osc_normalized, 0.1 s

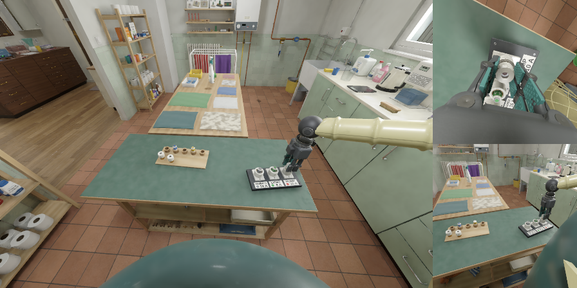R 605 -330 86, 0 0 -100, -99 -11 0, 31. Camera 133 4 644, 73 5 -68, 6 -100 0

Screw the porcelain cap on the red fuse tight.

[-0.002, 0.000, -0.001, 0.000, -0.005, -0.203, 0.47]
